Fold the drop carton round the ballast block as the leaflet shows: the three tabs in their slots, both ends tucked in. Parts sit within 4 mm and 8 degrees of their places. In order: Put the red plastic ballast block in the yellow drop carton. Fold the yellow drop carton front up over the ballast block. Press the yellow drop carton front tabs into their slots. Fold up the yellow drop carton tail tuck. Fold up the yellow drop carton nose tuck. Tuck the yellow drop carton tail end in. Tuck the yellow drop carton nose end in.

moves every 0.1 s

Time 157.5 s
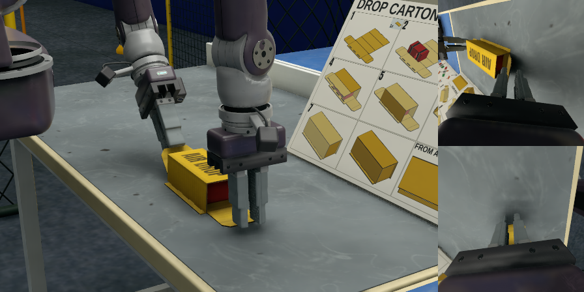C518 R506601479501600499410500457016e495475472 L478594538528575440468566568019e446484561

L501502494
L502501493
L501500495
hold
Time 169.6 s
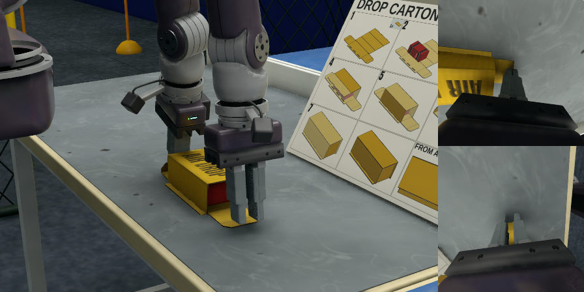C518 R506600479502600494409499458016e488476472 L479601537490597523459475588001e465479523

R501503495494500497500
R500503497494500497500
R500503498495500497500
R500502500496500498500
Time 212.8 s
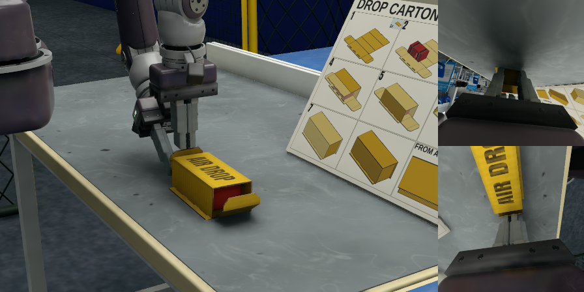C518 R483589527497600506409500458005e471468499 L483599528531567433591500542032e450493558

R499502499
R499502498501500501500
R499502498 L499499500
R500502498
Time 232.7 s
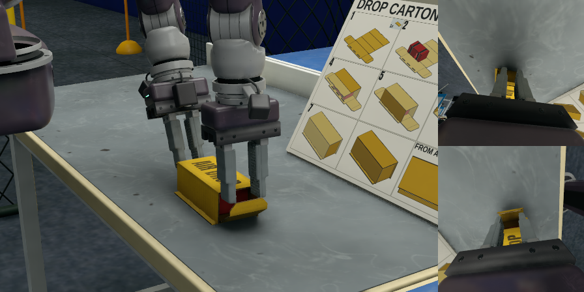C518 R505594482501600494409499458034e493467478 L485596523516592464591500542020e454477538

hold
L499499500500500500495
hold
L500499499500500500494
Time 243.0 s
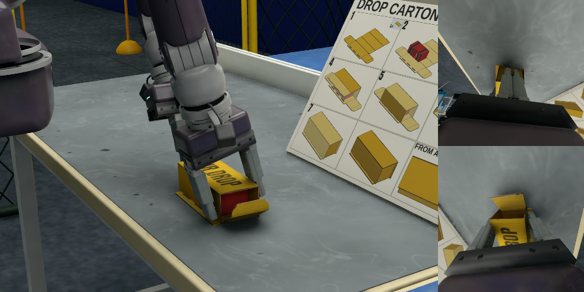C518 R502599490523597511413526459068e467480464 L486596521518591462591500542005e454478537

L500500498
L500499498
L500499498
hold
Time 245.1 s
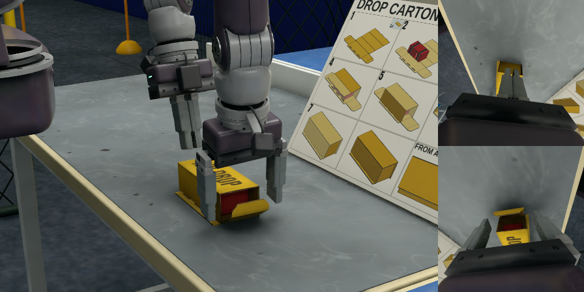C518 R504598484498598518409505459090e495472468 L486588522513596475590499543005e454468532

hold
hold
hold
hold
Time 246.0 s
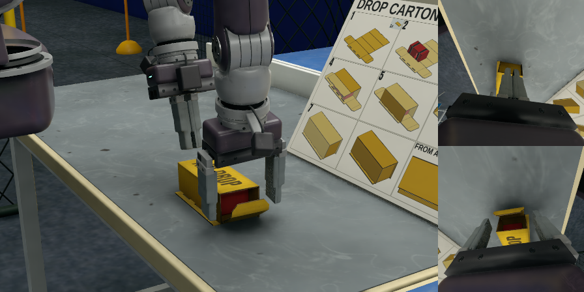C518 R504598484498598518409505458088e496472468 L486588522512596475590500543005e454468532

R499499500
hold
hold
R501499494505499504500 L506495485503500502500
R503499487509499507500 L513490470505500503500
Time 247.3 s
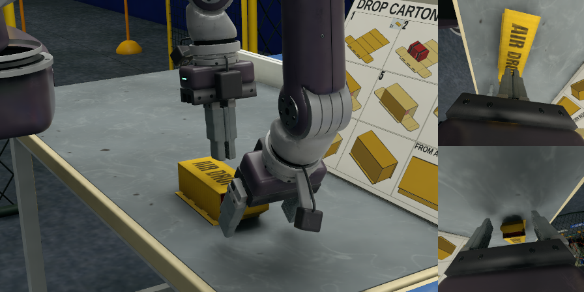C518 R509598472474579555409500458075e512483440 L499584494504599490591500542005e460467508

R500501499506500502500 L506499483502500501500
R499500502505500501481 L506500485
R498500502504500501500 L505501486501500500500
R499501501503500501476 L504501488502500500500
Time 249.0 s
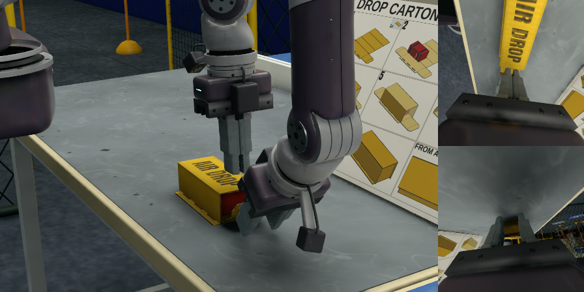C518 R508599473471573562409501458032e514488437 L503585485503600494591500542005e461472501

R498503503496500499500 L500500499
R498502504496500499500 L500500498
R498501504 L500499497
R498500504 L500500497
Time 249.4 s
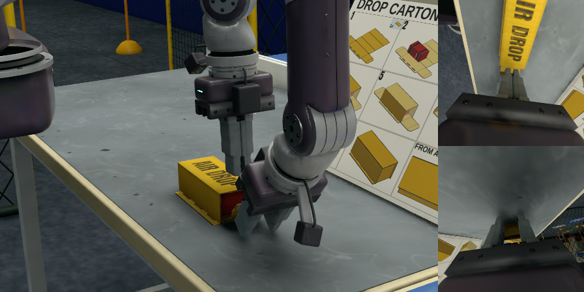C518 R508600474472577558410500457032e513488440 L503585484503600494591500542005e461472500

R497499505 L500500498
R497499505501500500500 L499500499
R497499504 L499500499499500500500
R497498504502500501500 L499500499
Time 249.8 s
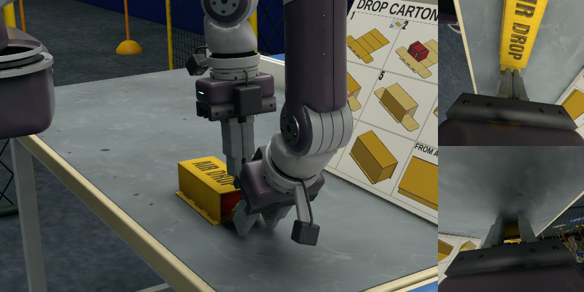C518 R507600476472576559410500457032e513488441 L504586483503600493591500542005e461473500

R497498504504500502500 L499500499
R497499504504500502500 L499500498
R497498504504500502500 L499500498
R497498504505501501500 L499500499
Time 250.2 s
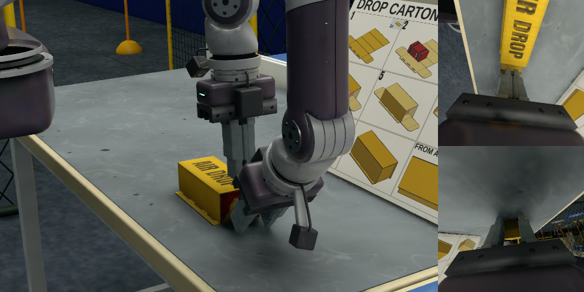C518 R507600477470572562410499457032e514490441 L504586482503600493591501542005e461474499

R497498504505501501500 L500501500
R497499504503500501500 L500501499
R497499504502500501500 L500501499
R497498503 L499501499
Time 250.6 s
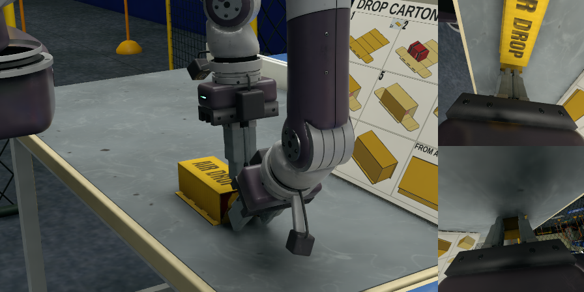C518 R506600479469568567409500458032e514492440 L504587481503600493591500542005e462475499

R498498503 L499501499
R498498503 L499501499
R498498502 L499501500
hold
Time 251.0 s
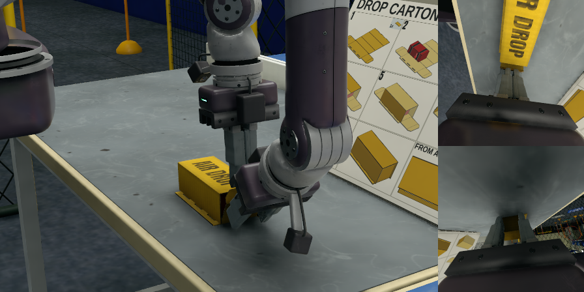C518 R505599480469567567409500458032e514492441 L504588481503600493591500542005e462475498

hold
hold
L499500500
R498498501
R498498501500499500500 L500501500501500500500
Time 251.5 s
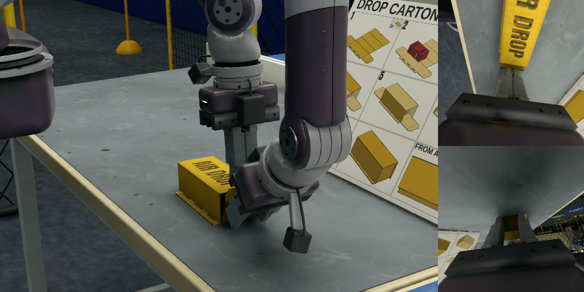C518 R505599480469567567409500458032e514491441 L505588481503600493591500542005e462476498

hold
L499501500500500499500
R499500500 L499501500
R500500499 L499501500499500499500
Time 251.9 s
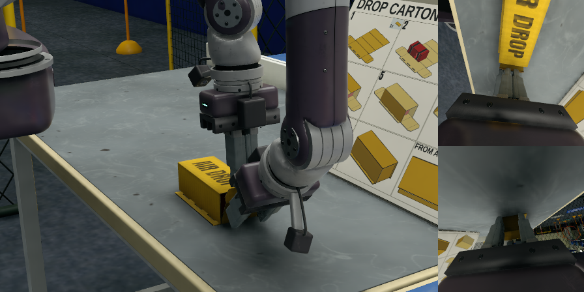C518 R505599480468567567410500457032e514492441 L505589481503600494591500542005e462476498

R500500497 L499502500
R500500497499500499500 L499502500498500499500
R500500498 L499502500
R500499499499500499500 L499502500498500499500
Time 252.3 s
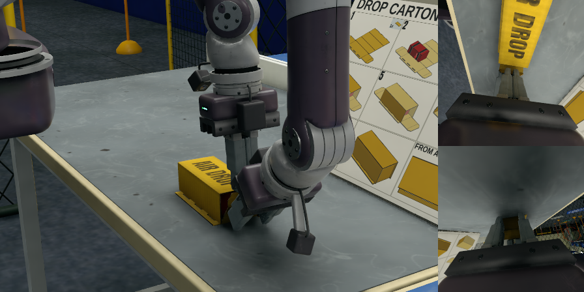C518 R506600479469568566410500457032e514492440 L505590481504600492591500542005e463477498

R499499499498500499500 L499502500
R499499499 L499502500499500499500
R499499500500500500500 L499503501499500499500
L498503501498500500500
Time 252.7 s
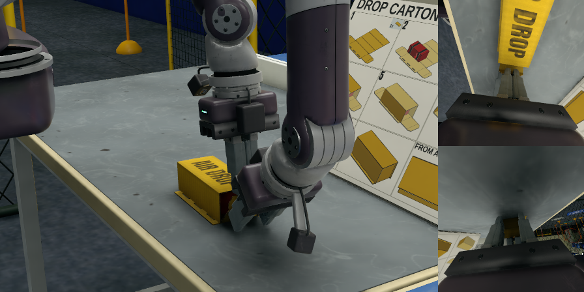C518 R506600478469569565410500457032e514491440 L505591480506599490591499542005e463478499

R499499501 L498503501498500500500
R499499501 L498504501
R499499501
R499498501
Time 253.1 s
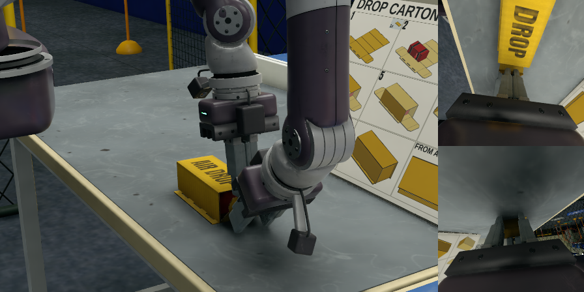C518 R506600478469570565410500457032e514491440 L505592480506599488591500542005e463478499

R499498500 L499499500
hold
hold
hold
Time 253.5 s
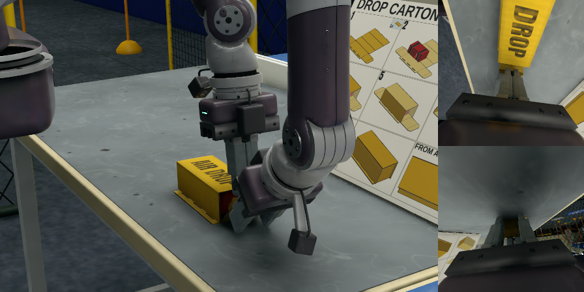C518 R506600478469569565410500457032e514491440 L505592480505599488591500542005e463478499

R499499501
hold
L498498501
L498497500501500500500
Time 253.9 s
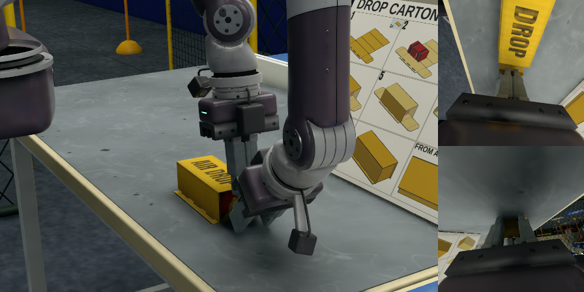C518 R506600478469569565410500457032e514491440 L505592480505599488591500542005e463478499

L499496499
L499495499502500500500
L499496499502500501500
L499497498502500501500
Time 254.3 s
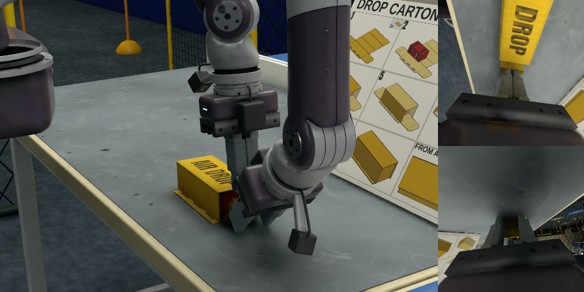C518 R506600478469569565410500457032e514491440 L505590480505599491591500542005e463477498

R498498501 L499497498502500501500
R497498502 L499497498503500501500
R497498502 L500498498503500501500
R497498502 L501498498503500501500
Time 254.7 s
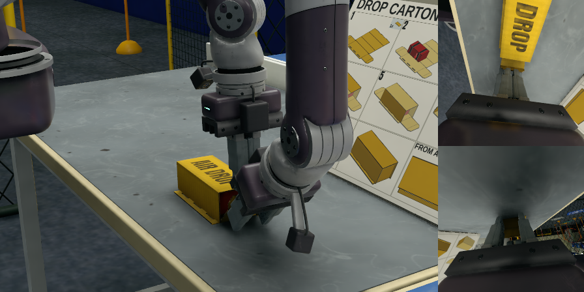C518 R506600479469569565410500457032e514491440 L506589479503600495591500542005e463478497

R498498502 L500499499502500501500
L499499500
hold
hold
hold
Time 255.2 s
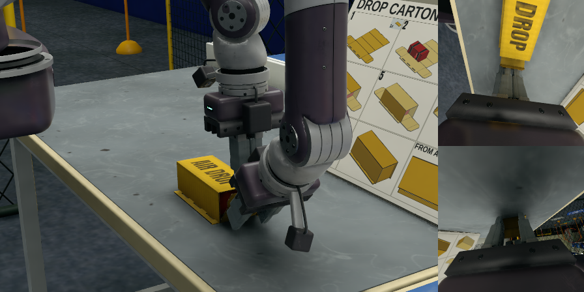C518 R505599479469569565410500457032e514491441 L506589478502600497591500542005e463478496

L499500499
L500500498
L500500498
L499501500
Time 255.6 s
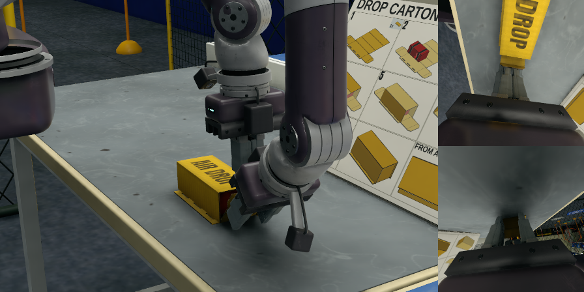C518 R505599479469569565410500457032e514491441 L506590478502600497591500542005e463479495

L498502501
L498503502
L497502503
L497501504
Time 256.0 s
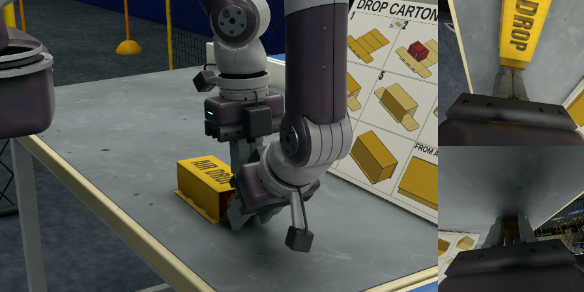C518 R506599479469569565410500457032e514491441 L506591478502600497591500542005e463480496

L497502504
L497502504
L497502504
L496502504499500499500
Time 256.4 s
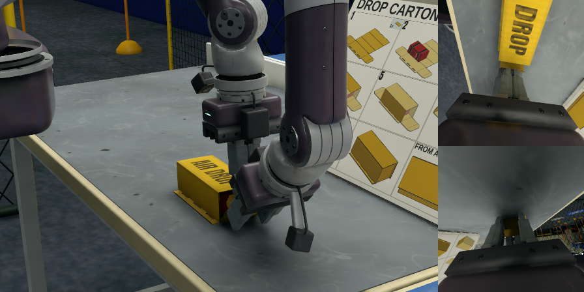C518 R506600479469569565410500457032e514491441 L505592480502600497591500542005e463480496

L497503504497500499500
R498499501 L497503504496500499500
L498501503495500498500
L499499502496500498500
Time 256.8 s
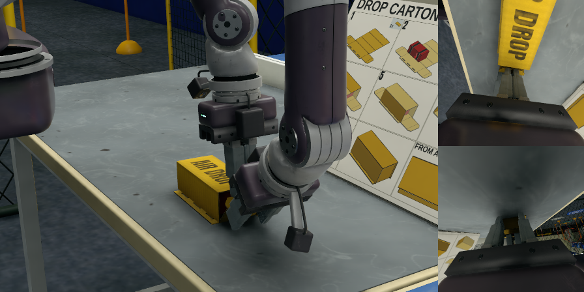C518 R505600479469569565410500457032e514491441 L504593481504599490591500542005e463479499

L499499501
L499499500499499499500
hold
L499500501500500500500
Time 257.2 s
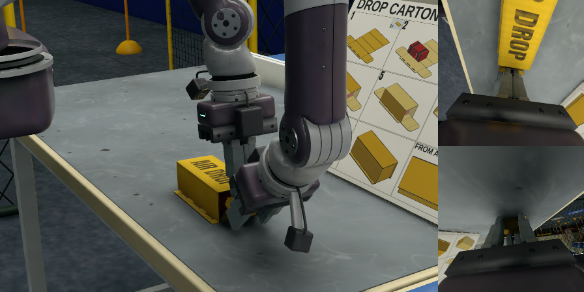C518 R505600479469569565410500457032e514491441 L505593481505599489590500543005e463478499

hold
hold
L499499500
R499499501
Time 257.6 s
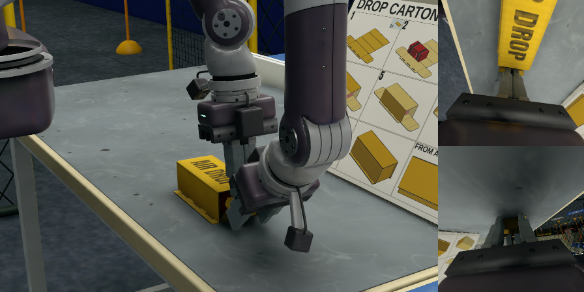C518 R505600479469569565410500457032e514491441 L505593481505599489590500543005e463478499

R499499502 L499499501499500499500
R499499503
R499499504 L498500501499500500500
R499498503500501501500 L499500500499500500500
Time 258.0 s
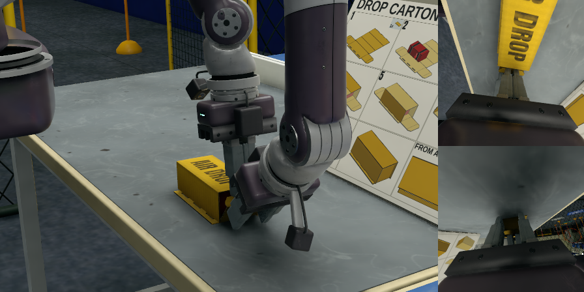C518 R506600480469569565409500457032e514491441 L504593482505599488590500543005e463478500

R498498503501501501500 L499500500
R497497503
R497497503
R498497502
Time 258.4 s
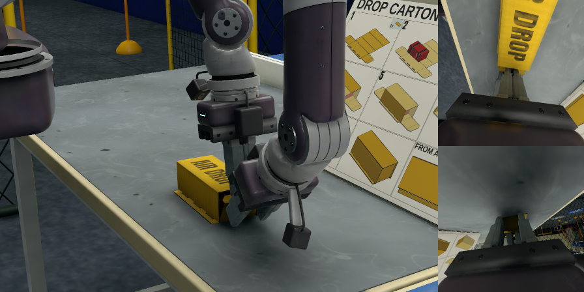C518 R505599481469569566409500458032e514491442 L505593482506599488590500543005e464478500

R498498503
R498498503 L499499500
R498498503499500500500 L499498500
R498498503
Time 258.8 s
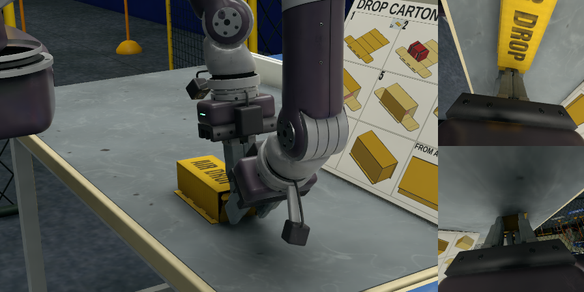C518 R505599482469569565409499458033e514490443 L505593482506599488590500543005e463478500

hold
R498499502500500499500
hold
R499499501500500500500
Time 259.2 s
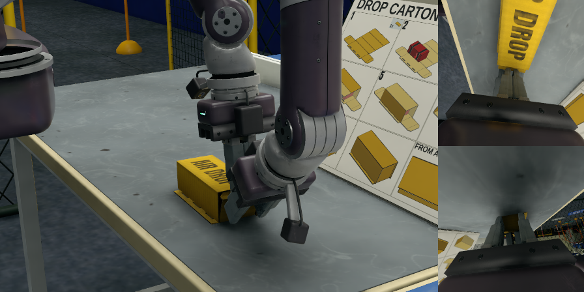C518 R505598482470570565409500458033e514489443 L505592482506599488590500543005e463478500

hold
hold
L498498500
R499499502 L499497499499501499500
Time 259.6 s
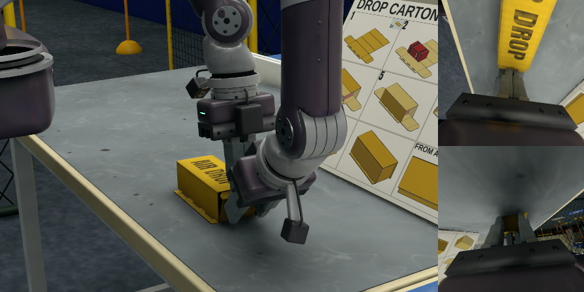C518 R505599482469570565409500458033e514490443 L505592481506599488590500543005e463478500

R498498502 L499496499
L498495500
L498495502
R499499501499500499500 L498494503
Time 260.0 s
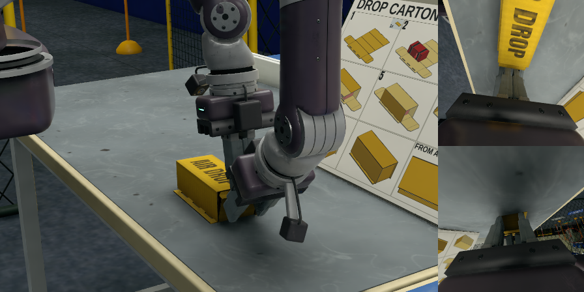C518 R504598482470570565409500458033e513489444 L504591482507599487591499542005e463476500

R499499501498500499500 L497494505
R499498501498500499503 L496495507
R499498501497500498503 L495497508
R498498501496500498494 L495498509
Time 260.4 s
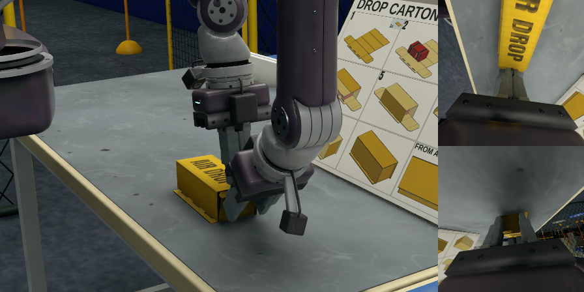C518 R505598483471573562409500458035e513487445 L503589484507599487591499542005e462474502

R498498501495500498500 L494499511501500501500
R498498501494500497494 L493500513502500501500
R499498500493500497500 L492500515503500501500
R499497500492500497495 L491500517503500501500
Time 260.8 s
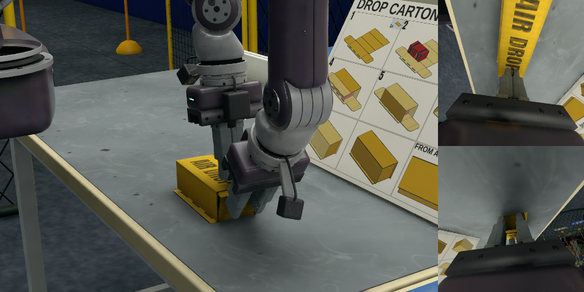C518 R504597483474579556409500458025e511483449 L501589489505599490591500542005e462473504

R499496500491500496500 L490500518503500501500
R498496500490499496494 L490500519503500501500
R499496500489499495500 L489501521504500502500
R499497500490500495500 L490501521504500502500
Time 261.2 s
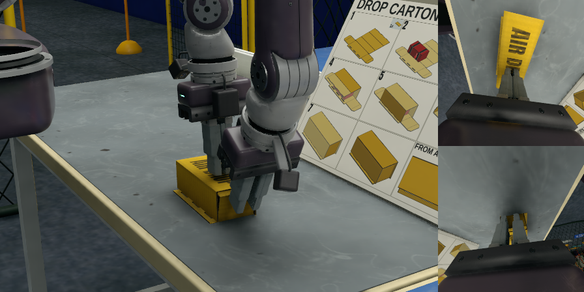C518 R505596482480589542410500457014e507477455 L496590499502600495591500542005e462471508

R499498500494500497500 L493501513
hold
L498499501
hold
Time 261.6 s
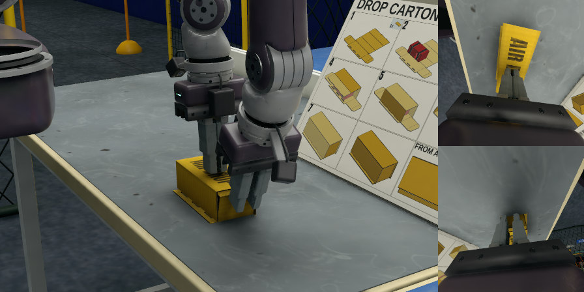C518 R505596482482590539410500457014e505475457 L495590501502600496591500542005e462471509

R499499500
L499500500
L499501500
L499501500
L499501500
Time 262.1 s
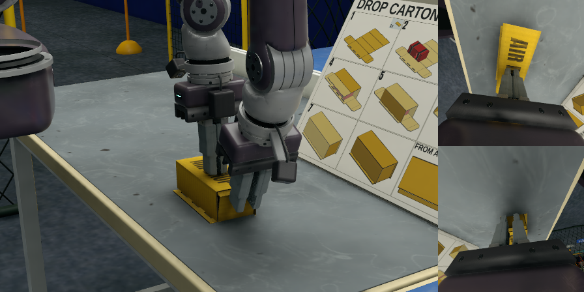C518 R505596482482590539410500457014e506475457 L495591501502600496591500542005e462472509

L499501500
L499502500
hold
L499499500
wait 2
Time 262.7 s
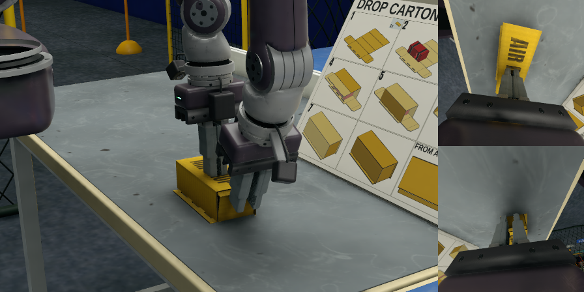C518 R505596482482590539410500457014e506475457 L495591501502600496591500542005e462472509

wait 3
L499499501
R498499501
hold
R498499502
R498499502
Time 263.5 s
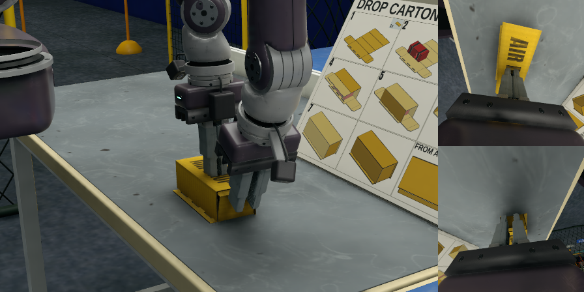C518 R504596483482590539410500457014e505475457 L495591501502600496591500542005e462472509

R498499502
R497499502
R497499503
R497498502
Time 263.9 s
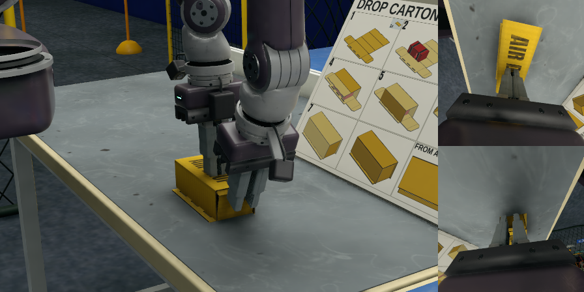C518 R504596483482590539410500457014e505475458 L495591501502600496591500542005e462472509

R497499502
hold
R498499502
R498499502
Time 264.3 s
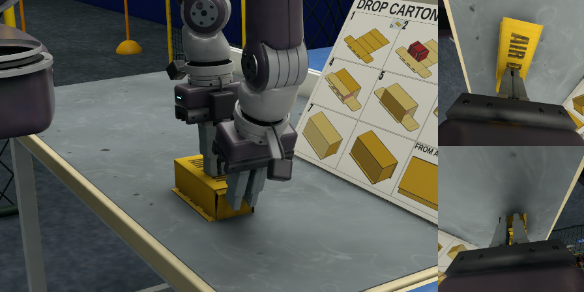C518 R503596484482590539410500457014e505475458 L495591501502600496591500542005e462472509

R498499502
R498499502
hold
R498499501
hold
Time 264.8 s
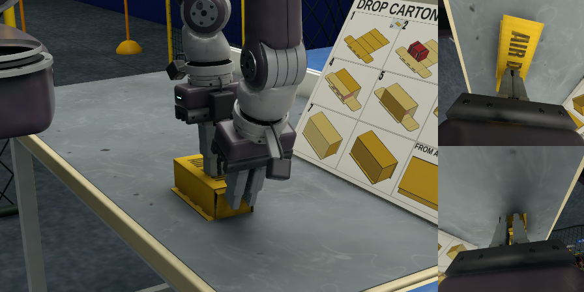C518 R503596484482590539410500457014e505475459 L495591501502600496591500542005e462472509

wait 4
R498498501
hold
hold
hold
R499500501 L499500500
L499501500
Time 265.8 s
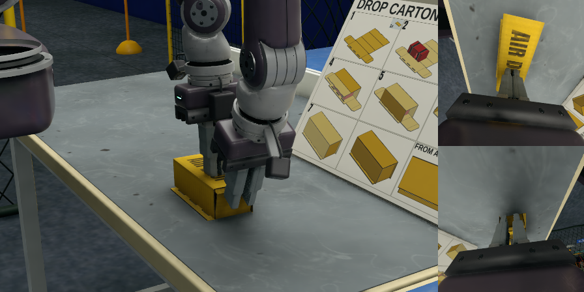C518 R503595485482590539410500457014e504474459 L495591501502600496591500542005e462472509

L499502500
L499503500
hold
L499502500500500500500
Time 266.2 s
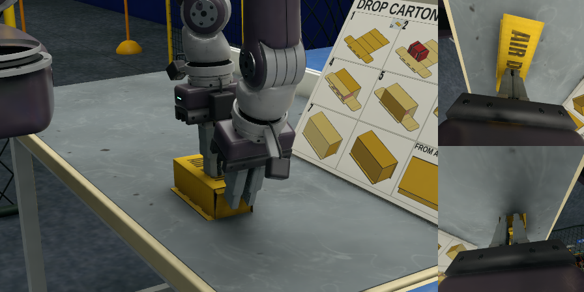C518 R503596484482590539410500457014e505475459 L495591501502600496591500542005e462472509

hold
hold
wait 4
R499499501
R498499502499500500500
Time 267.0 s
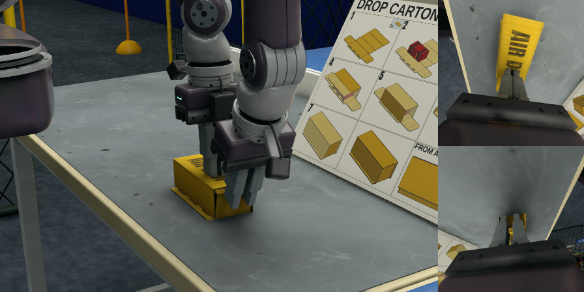C518 R503596485482590539410500457014e505475459 L495591501502600497591500542005e462472509

R498499503
R498499503
R498499503
R498499503
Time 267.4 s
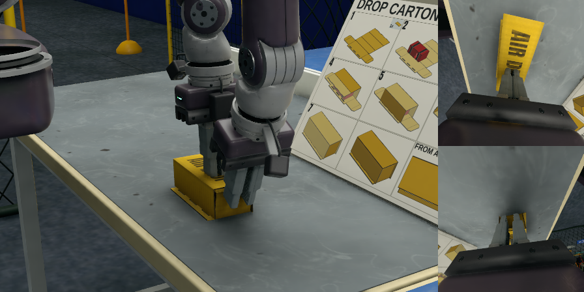C518 R503596485482591538409500457014e504474460 L495591501502600497591500542005e462472509

R498499503
R497499503
R497499503
R498499503
